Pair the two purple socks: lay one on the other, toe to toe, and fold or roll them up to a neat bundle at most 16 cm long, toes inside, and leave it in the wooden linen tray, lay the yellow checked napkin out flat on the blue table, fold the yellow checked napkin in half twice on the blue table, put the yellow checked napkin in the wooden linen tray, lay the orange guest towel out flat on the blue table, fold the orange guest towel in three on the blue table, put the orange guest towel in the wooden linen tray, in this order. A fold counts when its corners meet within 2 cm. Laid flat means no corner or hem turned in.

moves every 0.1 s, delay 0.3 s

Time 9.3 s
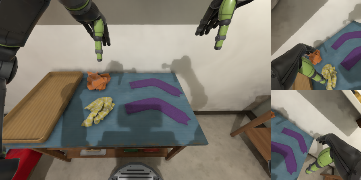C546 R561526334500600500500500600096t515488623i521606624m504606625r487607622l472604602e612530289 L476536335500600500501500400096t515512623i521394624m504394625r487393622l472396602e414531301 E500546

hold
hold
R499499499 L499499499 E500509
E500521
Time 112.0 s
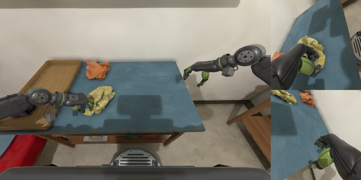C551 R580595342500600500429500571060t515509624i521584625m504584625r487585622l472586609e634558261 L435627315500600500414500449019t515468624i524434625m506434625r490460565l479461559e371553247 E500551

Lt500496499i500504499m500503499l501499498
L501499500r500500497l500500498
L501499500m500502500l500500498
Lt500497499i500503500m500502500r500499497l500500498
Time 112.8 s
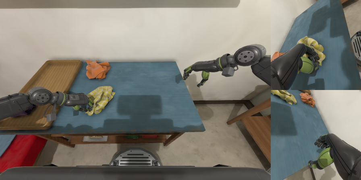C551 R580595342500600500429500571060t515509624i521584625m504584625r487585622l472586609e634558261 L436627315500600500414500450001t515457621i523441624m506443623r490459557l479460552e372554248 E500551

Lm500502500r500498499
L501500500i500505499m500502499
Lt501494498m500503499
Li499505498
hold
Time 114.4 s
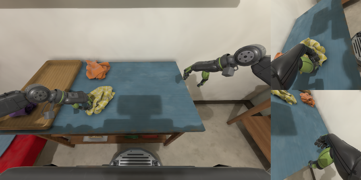C551 R580595342500600500429500571060t515509624i521584625m504584625r487585622l472586609e634558261 L436622315500600500414500450000t515456621i523443624m506445623r490457556l478458551e371553247 E500551

Li499505498
L500498500t501494498
hold
hold
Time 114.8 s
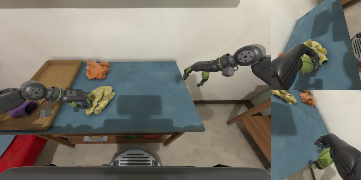C551 R580595342500600500429500571060t515509624i521584625m504584625r487585622l472586609e634558261 L436618315500600500414500450000t515456622i523443624m506445623r490457556l478458551e371552246 E500551

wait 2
L501493501501500499500
L502487502501499499500
L503482502501498499500
L504481502
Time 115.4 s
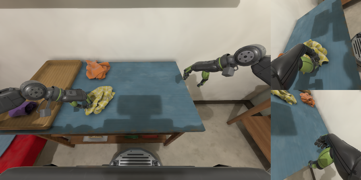C551 R580595342500600500429500571060t515509624i521584625m504584625r487585622l472586609e634558261 L436617315500600500414500450000t515456622i523443624m506446622r490457556l478458551e371552246 E500551

L505479503500499498500
L505477505501499498500
L504475505501498498500
L504475505
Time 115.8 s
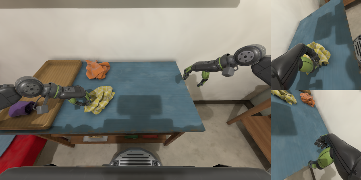C551 R580595342500600500429500571060t515509624i521584625m504584625r487585622l472586609e634558261 L437610317501600501415502448000t515456622i523443624m506446622r490457556l478458551e371551246 E500551

L505474505501498499500
Re501500500 L506474505501498499500e501494505
L506474505501499498500
L506474506501499498500
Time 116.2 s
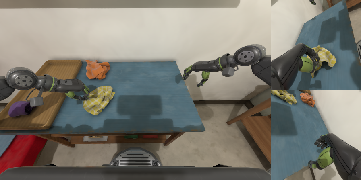C551 R580595342500600500429500571060t515509624i521584625m504584625r487585622l472586609e634558261 L440599319504600503416505445000t515456622i523443624m506446622r490457556l478458551e371550247 E500551

L506475506501498498500
L507474507502498497500
L509473507503499496500
L510473507503499496500
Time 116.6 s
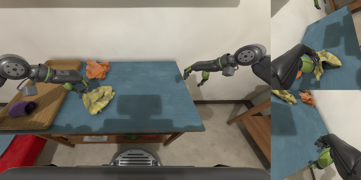C551 R580594342500600500429500571060t515509624i521584625m504584625r487585622l472586609e634558261 L442588322507600504418508444000t515456622i523443624m506446622r490457556l478458551e372548250 E500551

L511472508503499496500
L512470509504499496500
L513470510503498496500
L514470510503498496500
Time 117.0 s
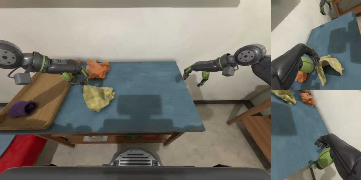C551 R580594342500600500429500571060t515509624i521584625m504584625r487585622l472586609e634558261 L447576326512599509419515443000t515456622i523443624m506446622r490457556l478458551e373546253 E500551

L514470510503499496500
L513470510503499496500e505489513
L513470510503498496500
L514471509504498496500
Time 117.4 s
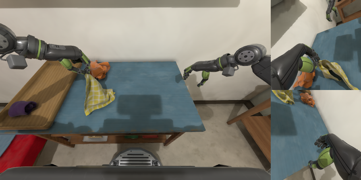C551 R580594342500600500429500571060t515509624i521584625m504584625r487585622l472586609e634558261 L452565330517598513422521442000t515456622i523443625m506446622r490457556l478458551e375543260 E500551

L514473509504499496500
L513474509503499496500
L511475508503499496500
L510477507503498496500
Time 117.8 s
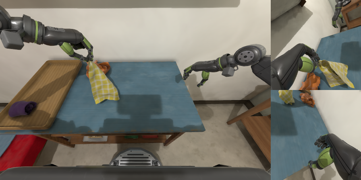C551 R580595342500600500429500571060t515509624i521584625m504584625r487585622l472586609e634558261 L458553335522596518424529441000t515456622i523443625m506446622r490457556l478458551e377539266 E500551

L510478506503498495500
L509480505503499495500
L508483504504499496500
L506487504503498497500
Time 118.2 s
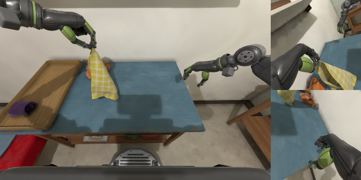C551 R580595342500600500429500571060t515509624i521584625m504584625r487585622l472586609e634558261 L463542339527594522427535441000t515455622i523443625m506446622r490457556l478458551e380537270 E500551

L503492501502499498500
hold
hold
hold
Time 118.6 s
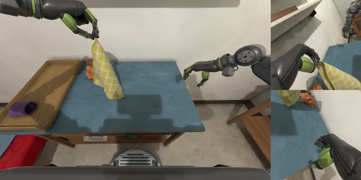C551 R580595342500600500429500571060t515509624i521584625m504584625r487585622l472586609e634558261 L467536341532591527431542441000t515455622i523443625m506446622r490457556l478458551e381535272 E500551

hold
hold
hold
hold
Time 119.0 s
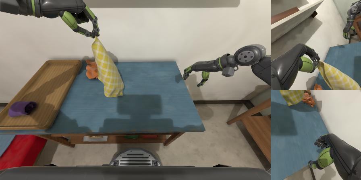C551 R580595342500600500429500571060t515509624i521584625m504584625r487585622l472586609e634558261 L467536341532591527431542442000t515455622i523443625m506446623r490457556l478458551e381535272 E500551

hold
hold
hold
hold
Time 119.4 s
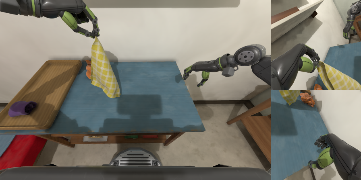C551 R580595342500600500429500571060t515509624i521584625m504584625r487585622l472586609e634558261 L467536341532591527431542442000t515455622i523443625m506446622r490457556l478458551e381535272 E500551

hold
hold
hold
hold
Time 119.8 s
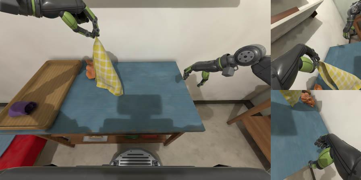C551 R580595342500600500429500571060t515509624i521584625m504584625r487585622l472586609e634558261 L467536341532591527431542442000t515455622i523443625m506446623r490457556l478458551e381535272 E500551

hold
hold
hold
hold
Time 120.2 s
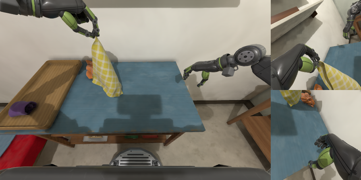C551 R580595342500600500429500571060t515509624i521584625m504584625r487585622l472586609e634558261 L467536341532591527431542442000t515455622i523443625m506446622r490457556l478458551e381535272 E500551

hold
hold
hold
hold
